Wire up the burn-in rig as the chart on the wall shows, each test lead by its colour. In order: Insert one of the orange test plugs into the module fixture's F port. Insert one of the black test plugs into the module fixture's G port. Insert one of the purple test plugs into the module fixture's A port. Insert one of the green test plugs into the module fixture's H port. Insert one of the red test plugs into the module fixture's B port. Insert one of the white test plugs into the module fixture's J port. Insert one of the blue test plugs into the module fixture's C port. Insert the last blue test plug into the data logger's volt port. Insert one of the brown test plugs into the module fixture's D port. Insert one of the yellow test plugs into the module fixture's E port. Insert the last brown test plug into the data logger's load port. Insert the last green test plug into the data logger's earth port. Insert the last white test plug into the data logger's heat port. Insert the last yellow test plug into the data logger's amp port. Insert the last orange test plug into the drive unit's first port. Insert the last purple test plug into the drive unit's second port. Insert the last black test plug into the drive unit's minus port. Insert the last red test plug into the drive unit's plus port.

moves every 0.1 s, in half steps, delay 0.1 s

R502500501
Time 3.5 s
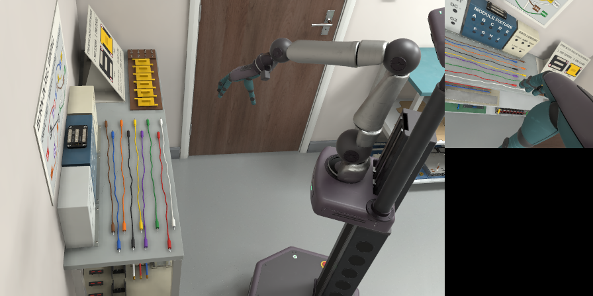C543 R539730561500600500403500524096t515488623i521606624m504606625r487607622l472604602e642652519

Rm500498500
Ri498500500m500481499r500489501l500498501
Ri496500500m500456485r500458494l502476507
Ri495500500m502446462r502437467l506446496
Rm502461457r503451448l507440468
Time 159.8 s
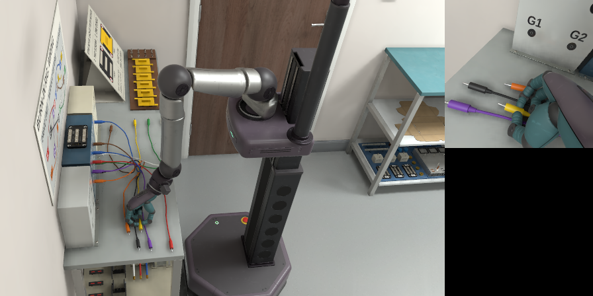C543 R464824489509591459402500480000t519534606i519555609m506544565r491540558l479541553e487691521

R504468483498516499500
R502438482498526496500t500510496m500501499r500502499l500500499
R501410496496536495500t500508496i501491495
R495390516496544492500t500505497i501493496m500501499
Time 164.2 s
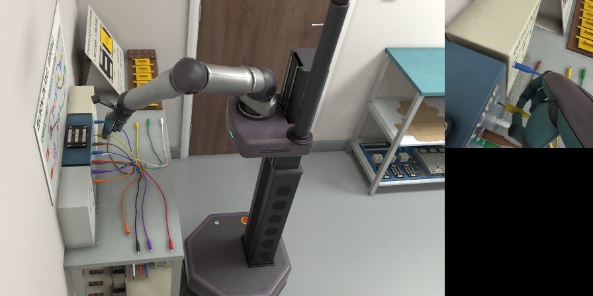C543 R421792564466588469482526595001t518534607i519555609m506545563r490543556l478541551e498680514

hold
hold
R501498503t500506497i501493496r500500501l500500501
R498498503t500509495i502490494
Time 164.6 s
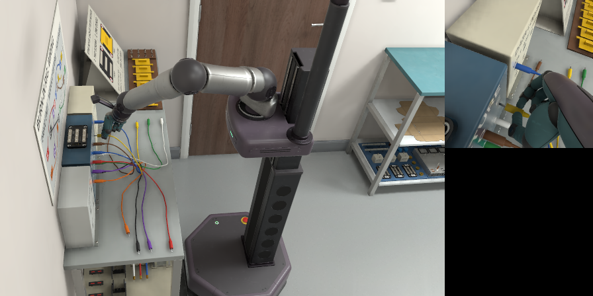C543 R420792564465588469482526595001t518534607i519555609m506545563r490543556l478541551e498681514

R496498502t500511495i502489493
R494498501t501511495r500500499l500500499
R493498500t501512494i501488492
R491496496t502514493i499485490m500500499
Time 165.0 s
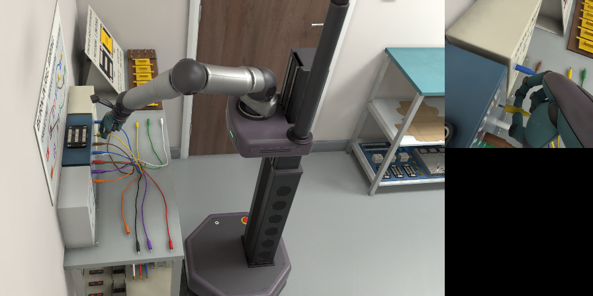C543 R420792564465588469482526595001t517534607i524555610m506545563r490543557l478541551e498681514

R490498493t503516491i499484488
R492498495t505517490i502482487
R489498498t505519488i504481485
R488498497t505521487i505479484
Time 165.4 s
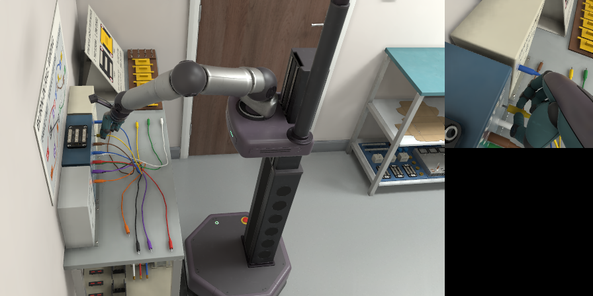C543 R419792563465588469482526595001t516534607i518555609m506545563r490543556l478541551e498682513

R486498496
R486496496t505521487
R486496496
R484496495
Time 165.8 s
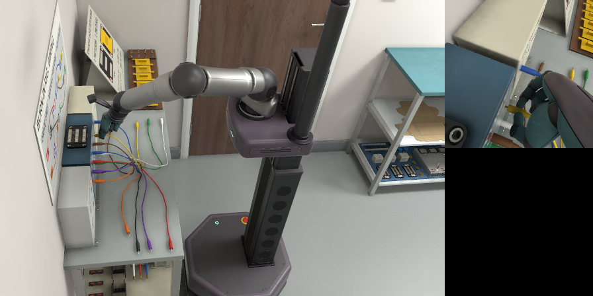C543 R418792563466589469482526595001t516535607i518555609m506545563r490543556l478541551e497683512

hold
R486496496
hold
hold
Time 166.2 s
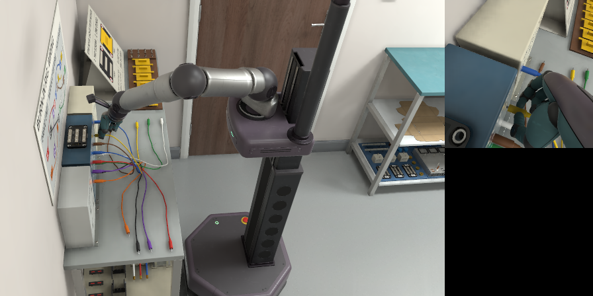C543 R417791563466589469482526595000t516535606i518555609m506545563r490543556l478541551e497684512

hold
hold
R497498501t505516491i504483488
R499500502t502506498i501494497
R501500503t500499500i500501500
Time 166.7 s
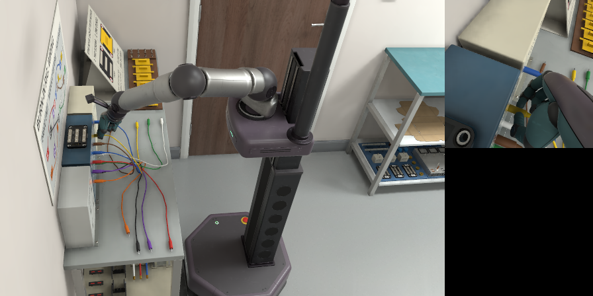C543 R416791563466589469482526595000t516535606i518555609m506545563r490543556l478541551e497684512

R502500504t500496501i500503500
Rt500495501i499505500
R507502504t501491499i499512498m500499505r500500503l501499504
R514500504t501495500i499508498m500498507r500499504l500499503
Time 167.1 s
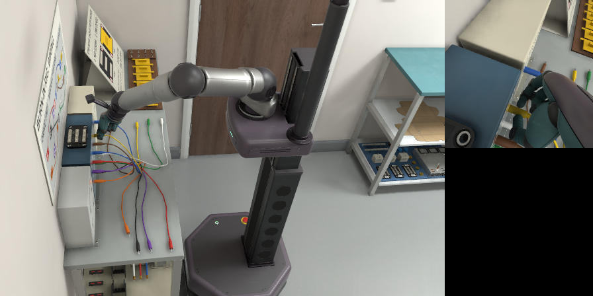C543 R416792563465588469482526595006t515531607i518558609m506545563r490543556l478541551e497684513

R518498505t502500499m500498507r500498507l501498505
R517498504i500499500m500500506l500499503
Ri500499500m500500505r500501503l500500503
Rr500500502l500500503
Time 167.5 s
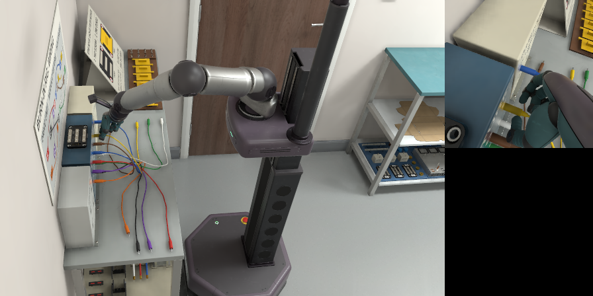C543 R418792563465588469482526595012t517528606i517566608m506543571r490541563l478539556e497682513

Rr500500502l501500502
hold
Rr500499501l501500501
R504496505t500496500i500504500
R514486512503496499500l500500501
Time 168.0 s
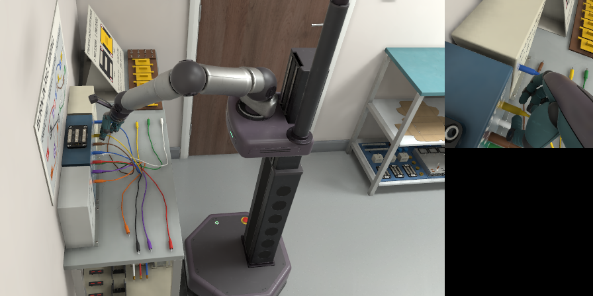C543 R419792563465588469482526595011t517529606i517565608m506543574r490540566l479539559e498682513

R527472520504492501500
R547464531512482500500
R564464542518472502500
R572472547525462502500
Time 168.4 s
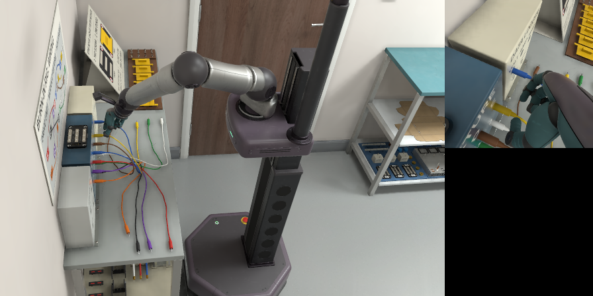C543 R422789565467589469478524595016t517525606i517569608m506543574r490540566l479539560e499677516

R573478546527458503500
R570484543529454503500
R566486538528454504500
R561490535528452504500
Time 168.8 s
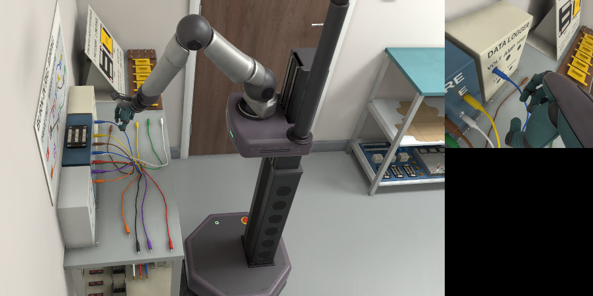C543 R433786573472593476459511590017t518525606i517569608m506543574r490540566l479539560e499659537

R555494536527452503500
R550496537527454503500
R546498542527454503500
R541498544527454503500
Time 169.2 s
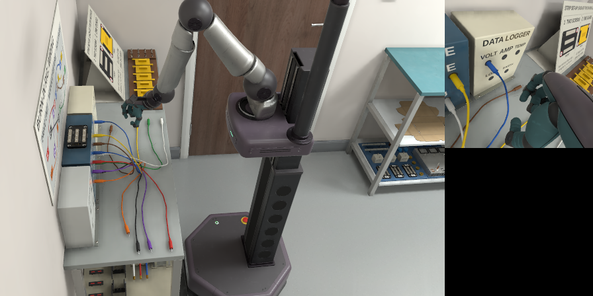C543 R443785580476596485434495575017t518525606i517569608m506543574r490540566l479539560e499654554

R536498547527454503500
R529500550527454503500
R521500555527454503500
R515500560527454503500
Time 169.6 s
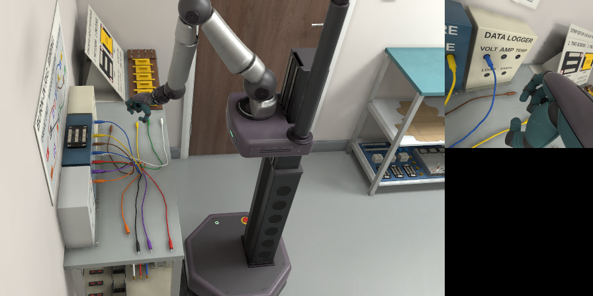C543 R448784588477597494418484555017t518525606i517569608m506543574r490540566l479539560e498654563

R507500562527454503500
R502500563527454503500
R494502563528454504500
R487504563528454504500
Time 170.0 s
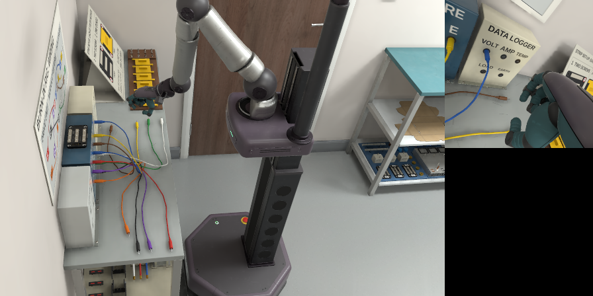C543 R449785598476597503408477530017t518525606i517569608m506543574r490540566l479539560e496656571

R483508558528454504500e478530538
R477512554527454503500
R472516546527454503500
R466518540527454503500
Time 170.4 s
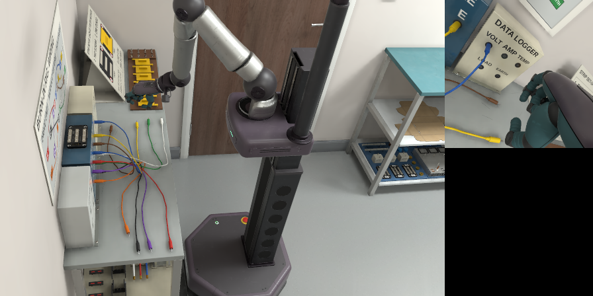C543 R446786607473596511404472502017t518525606i517569608m506543574r490540566l479539560e493660578

R463522535528456504500
R459524530528454504500
R456528526528454504500
R451532523528454504500
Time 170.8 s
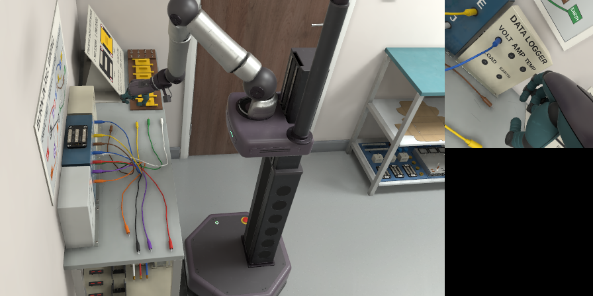C543 R439789613467593518407472474017t518525606i517569608m506543574r490540566l479539560e488666582

R449534519528454504500
R445536514528454504500
R445538511529456503500
R441540509529456503500
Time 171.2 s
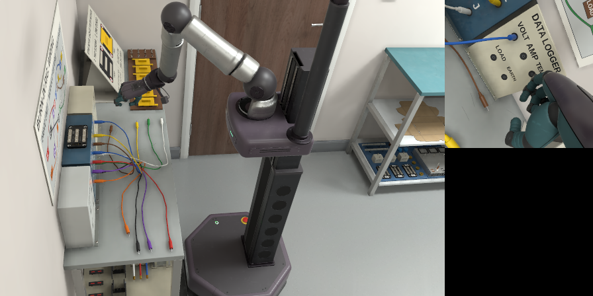C543 R432794616462590522416476451017t518525606i517569608m506543574r490540566l479539560e483674584

R440542508528454504500
R440544508528454504500
R440548508528454504500
R441554509528456504500
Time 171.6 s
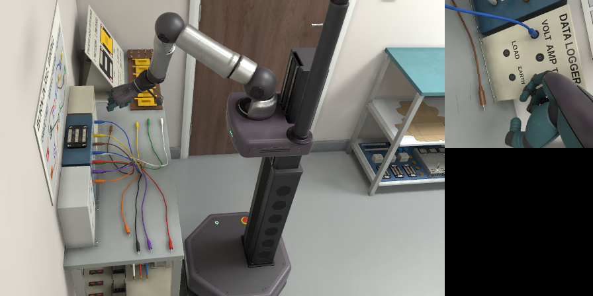C543 R420802618453584526434486427017t518525606i517569608m506543574r490540566l479539560e478684585

R442560508527456503500
R451566506522462503500
R463566505518470502500
R479548503
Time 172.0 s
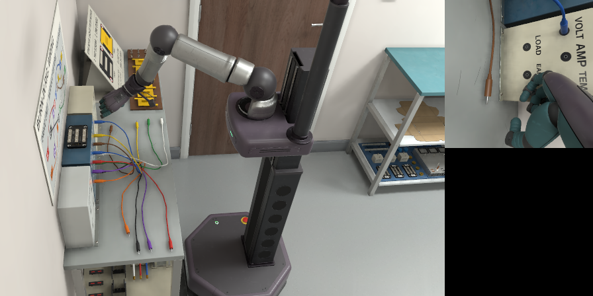C543 R411811619446580526452496412017t518525606i517569608m506543574r490540566l479539560e474696586

R490526501
hold
R501502498502498501500
hold
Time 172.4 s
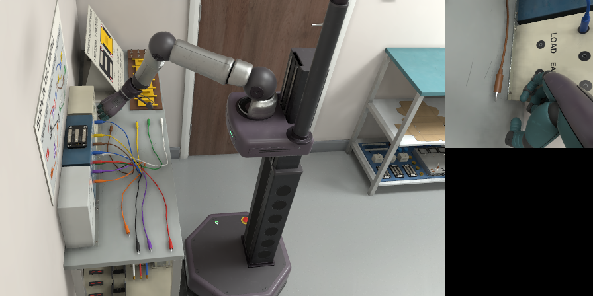C543 R409816620444579525457499410017t518525606i517569608m506543574r490540566l479539560e473703587

hold
R509502489500516500500
R517508478500530500500
R525512469500542500500
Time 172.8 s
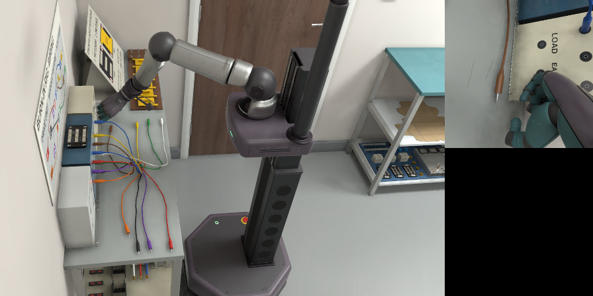C543 R409816619445579527455499411017t518525606i517569608m506543574r490540566l479539560e473703586

R529514467500546500500
R529516467500548500500
R529520467501548498500
R527524470501544498500
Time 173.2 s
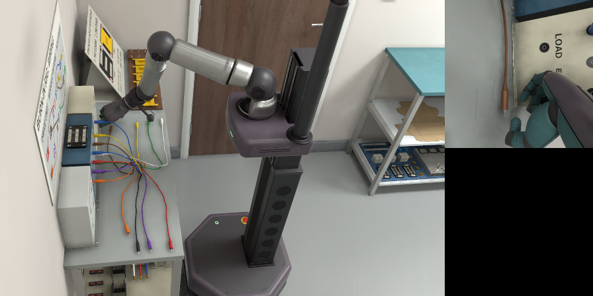C543 R413819614453579540434499425017t518525606i517569608m506543574r490540566l479539560e473699580

R525526473501538498500
R521522483500534500500
R517512489500530500500
R516506494500528500500
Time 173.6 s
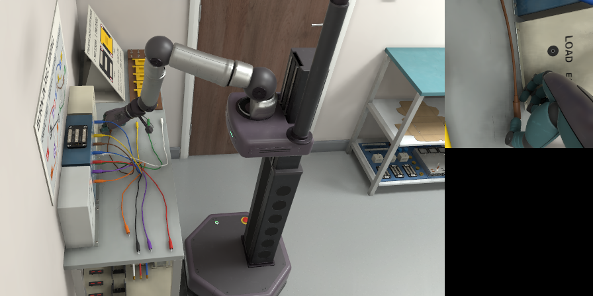C543 R417823611463579549420499440017t518525606i517569608m506543574r490540566l479539560e472699573

R515500495500528500500
R512500496500528500500
R512500496500530500500
R512500496500530500500
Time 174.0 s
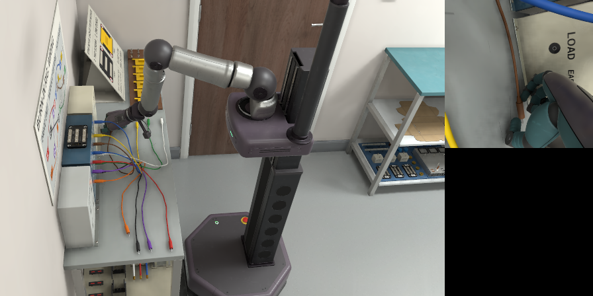C543 R419823610470579553413499451017t518525606i517569608m506543574r490540566l479539560e471699568

R514498497501530498500
R514498497503528499500
R514498497503528499500
R514500497502528501500
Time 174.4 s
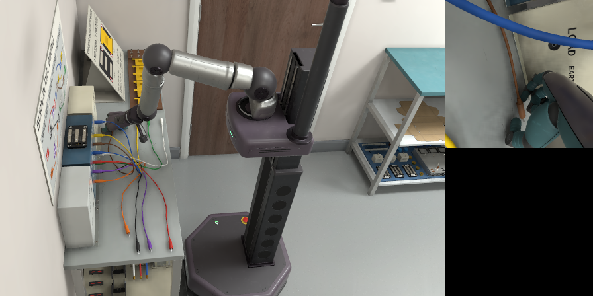C543 R421823610480579558405500468017t518525606i517569608m506543574r490540566l479539560e472700561

R511498498500528500500
R506494499500520500500
R497486498
R494476498
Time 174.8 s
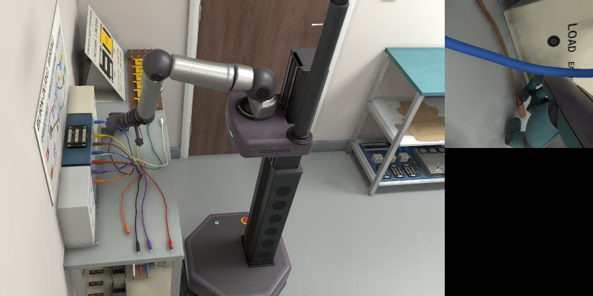C543 R423823610487579560402500480017t518525606i517569608m506543574r490540566l479539560e472700554

R493470500
R497476501
hold
R500494500
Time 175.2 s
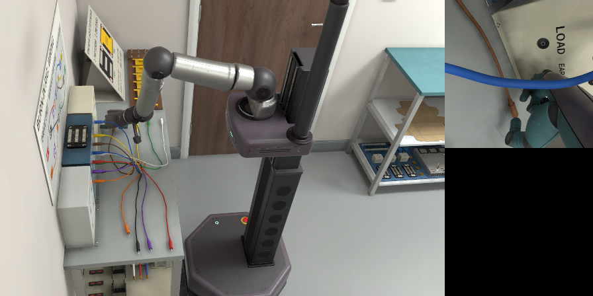C543 R422819610489579560402500482017t518525606i517569608m506543574r490540566l479539560e473697553

hold
hold
hold
R495506504500516500500t500505500i500495500
R491516506500530500500
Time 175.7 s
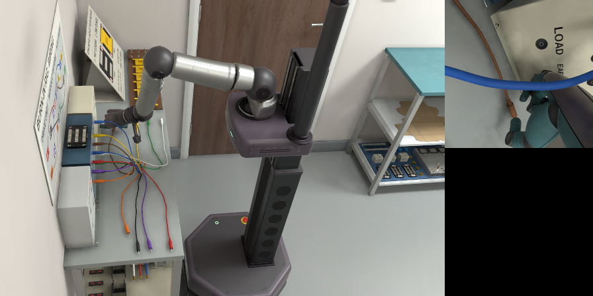C543 R422819609489579560402500481017t518525606i517569608m506543574r490540566l479539560e473697553

R491528503500530500500i500495500
R493532500500524500500i500497500
R497524501t500501500
R500514500t500502500
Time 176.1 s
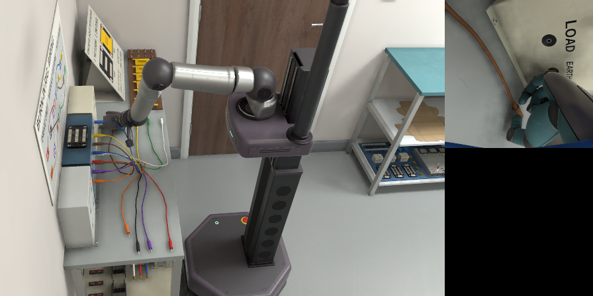C543 R420822610497579561400500495009t518530606i518564608m506543574r490540566l479539560e473703546

Rt500501499i501496499m500500499l500500499
Rt501506497i502492497m500500497r500500497l500500497
Rt501508497i502490496m500500497
Rt500499502i499503502m500501502r500500501l500500501
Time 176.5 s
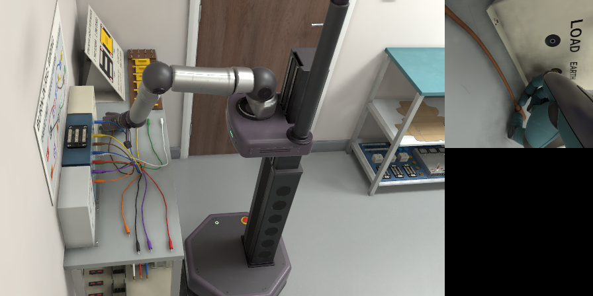C543 R420824610499579561400500498002t518534604i519558606m507543572r490540564l479539558e473705544

Ri498506503m500500502l500500502
Rt500496502i499504503m500500502
Rt500501500i500498500
Rt501505498i501494498m500500497r500500497l501500498
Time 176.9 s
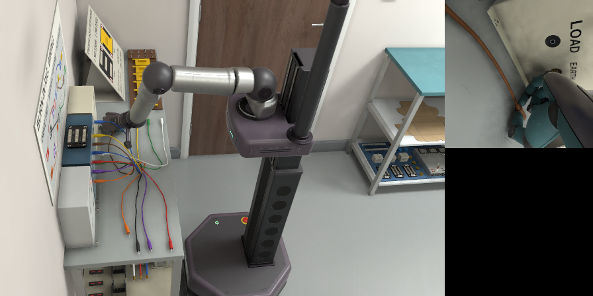C543 R420823610499579561400500498004t517533605i518560607m507543574r490540566l478539559e473705544

Rt501508497i501492497
Rt501507497m500500497r500500497l501500497
Rt501507497i501492497m500500497r500500497
Rm500500497r500500497l500500498
Rt501508497m500500497r500500497l500500498
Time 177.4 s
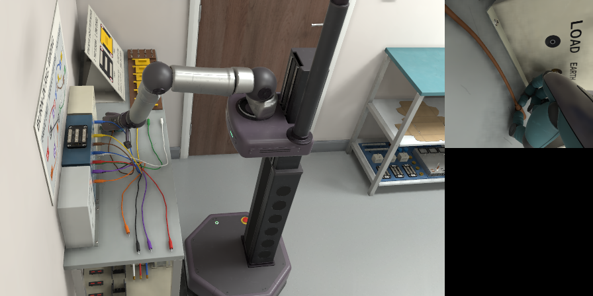C543 R420824610499579561400500498001t517535605i518558606m507543570r490540562l479539556e473705544

Rm500500497r500500497l500501498
hold
Rm500500497r500501498l500501498
hold
R509494504499494502500
R514478504496486502500m500501499r499501499l500501499
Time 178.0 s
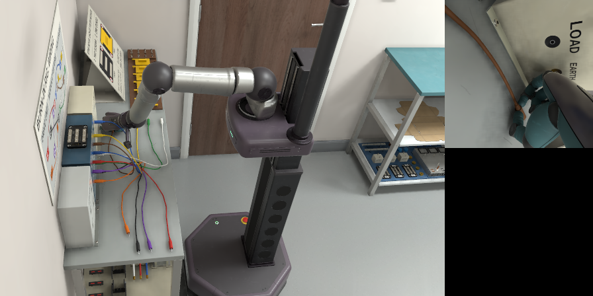C543 R420823610498579561400500498001t517535605i518558607m507543564r491540558l479541552e473705544

R526460508492474504500
R537446505490464508500t501507497m500501499r499501499l500501499
R550446504486456510500t501506497i502493497m500501499r500501499
R559452501485452512500t501507496i502492496r500502499
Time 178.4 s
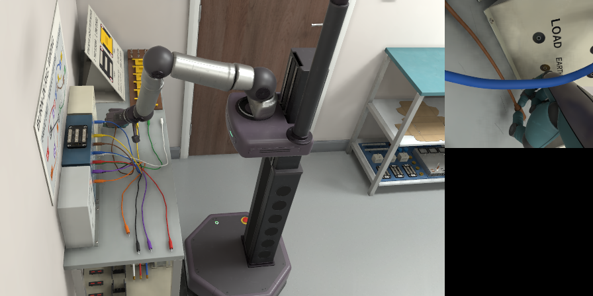C543 R423818611489581558401497485001t518535606i518558607m507545563r490541556l478542551e473697553

R565458500483450511500t501508496
R570462498483448511500i501491495
R573466498483448511500t501509495
R573470498483448511500
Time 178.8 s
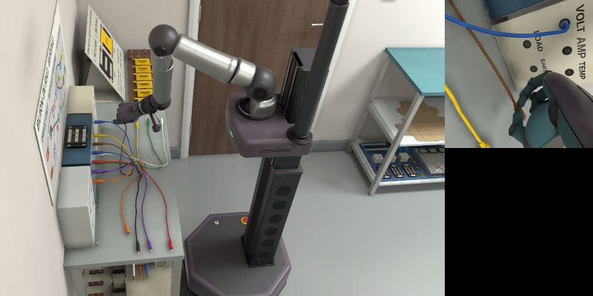C543 R432812611470583547409490460001t518535606i519558607m507545562r490543556l478542551e475687570

R572474497483450511500
R568476492483450511500
R562478486483450511500
R554482480483450511500
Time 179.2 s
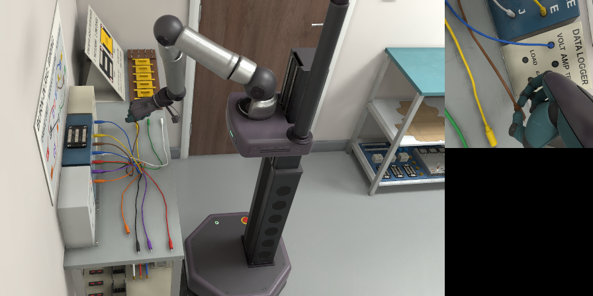C543 R442808609455584530424481438002t518535606i519558608m507545562r490543556l478542551e477686583

R542486473485448509500
R531492463485448509500
R516496458486448510500
R500502457485450512500e490540512
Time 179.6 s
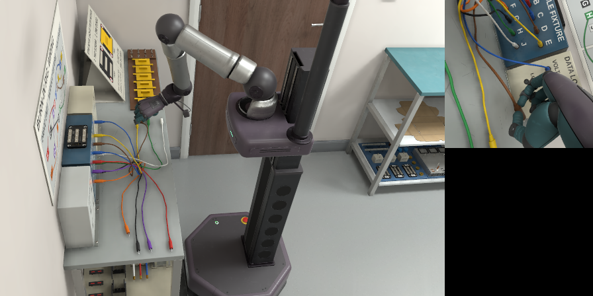C543 R448806604445583510444472422002t518535606i519558608m507545562r490543556l478542551e478688590

R483504460485450512500
R470508466486450510500t501508496i501492496
R460508469486450510500t500505498i500495498
R451510473486450510500t500504498i500496498
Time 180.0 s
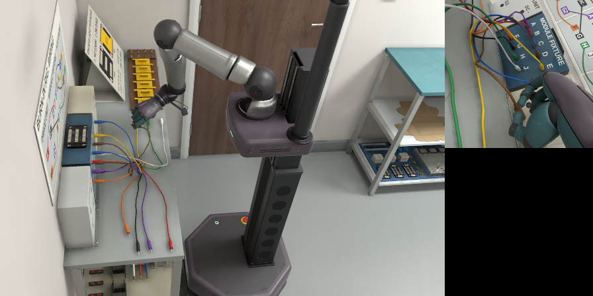C543 R444806597440579488469463412002t518535606i519558608m507545562r490543556l478542551e477694592

R443510474486450510500m500500501
R434512476486450510500
R423512476486452510500r500500501
R413510476486454510500
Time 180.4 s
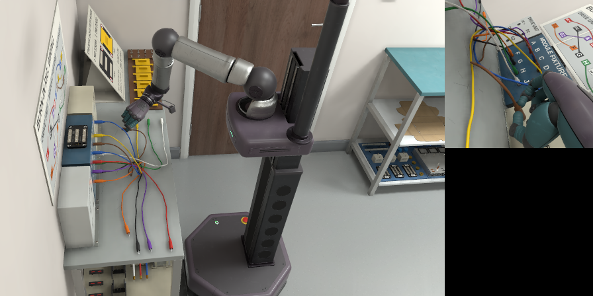C543 R435808592443574466495455411002t517535606i518558608m507545563r490543556l478542551e475703593

R414508477487462508500
R422504480491472506500
R443500484495482504500t501505498i501495498
Rt501504498
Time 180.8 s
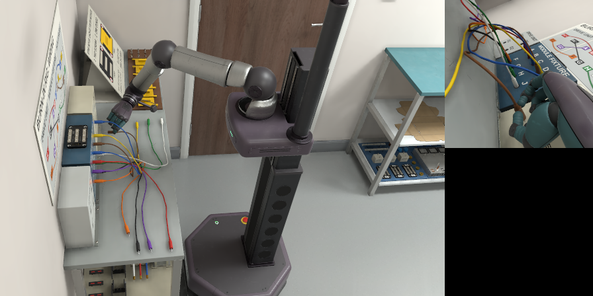C543 R422809588449570450515450415002t517535606i518558608m507545563r490543557l478542551e474716595

Rt501505498
R497498498t501504498i501496498
Rt500504498
hold
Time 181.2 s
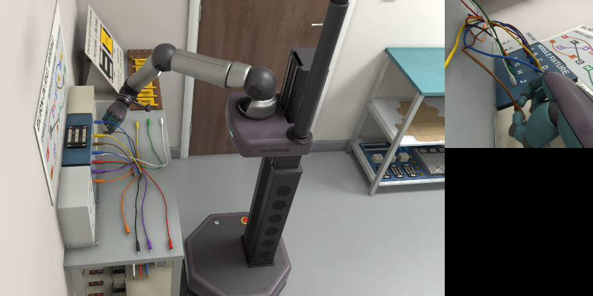C543 R419809588450569448518450415002t518535606i519557608m507545563r490543557l478542551e474719595

hold
R498500499
R491500499
R488500497
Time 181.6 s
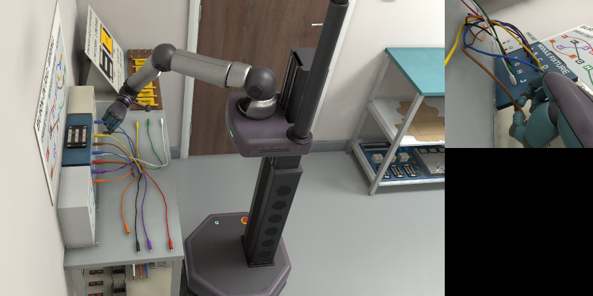C543 R419809587449569448518450415002t517535606i519557608m507545563r490543557l478542551e474719595

R487500498
R489500498
R489498498
R492498497
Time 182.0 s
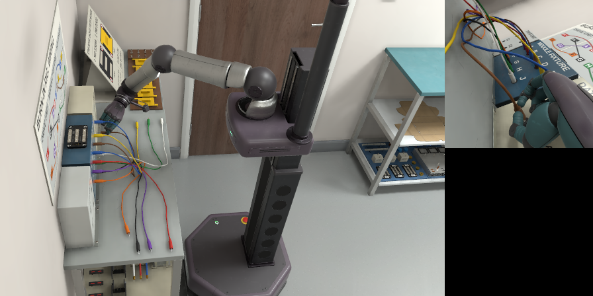C543 R416810587449569448518450415002t517535606i519557608m507545563r490543557l478542551e474721595

R492498497
hold
hold
hold
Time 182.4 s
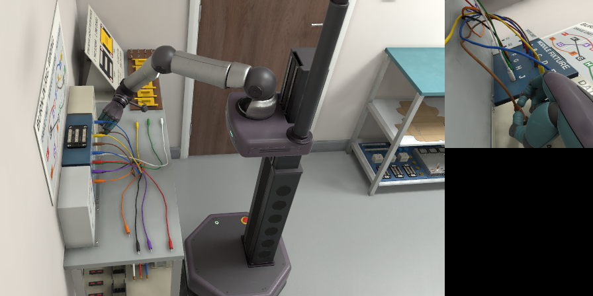C543 R415810587449569448518450415002t517535606i519557608m507545563r490543557l478542551e474722595

hold
hold
hold
R502498497
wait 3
R499498497t501505498i500495498l501499501
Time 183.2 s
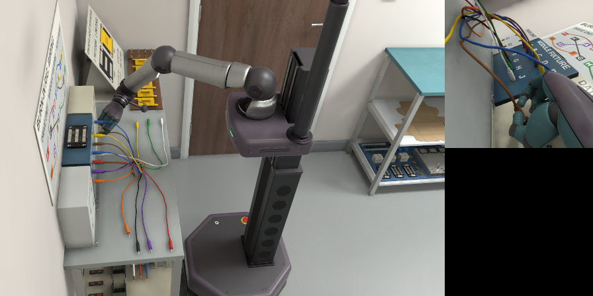C543 R415810587449569448518450415002t517535606i519557608m507545563r490543557l478542551e474721595

R498498499500498500500t501509496i501492496
R497498498t502510495i502491495
R494500498t501511494i502490494r500500499l500500499
R492500497t501513493i502488493
